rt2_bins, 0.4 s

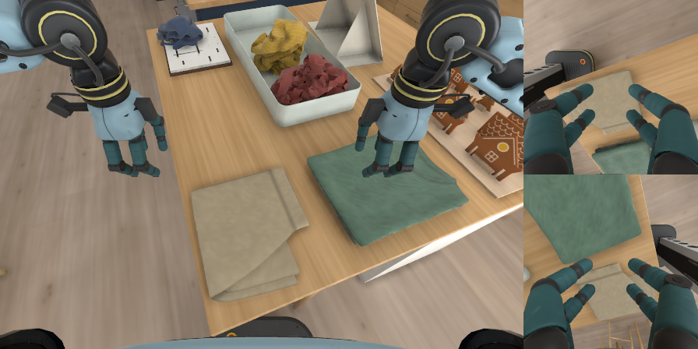R 397 -200 241, 0 0 -100, -100 0 0, 41, tips 19 -29 131, 19 29 131, -19 29 131, -19 -29 131. L 396 203 243, 0 0 -100, 100 0 0, 41, tips 19 29 132, 19 -29 131, -19 -29 131, -19 29 131. Base. Head 0 55. Camera 124 1 580, 57 0 -82, 0 -100 0

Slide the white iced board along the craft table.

0 128 128 128 128 128 128 161 128 128 128 128 128 128 128 128 128 128 128 128 128 128 128 128 128 128 160 128 128 128 128 128 128 128 128 128 128 128 128 174 198 105 128 128
